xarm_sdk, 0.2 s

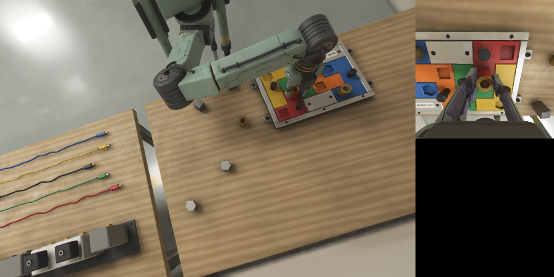R 603 191 68, 0 0 -100, -11 -99 0, 31. Base. Camera 875 -111 769, -33 -3 -94, 38 91 -16
arm.set_servo_cartesian([603.5, 191.1, 68.2, 179.9, 0.0, -6.1])
arm.set_gripper_position(221)
base.move(0.0, 0.0, 0.0)

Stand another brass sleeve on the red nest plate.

arm.set_servo_cartesian([603.5, 191.1, 66.2, 179.9, 0.1, -6.1])
arm.set_gripper_position(2)
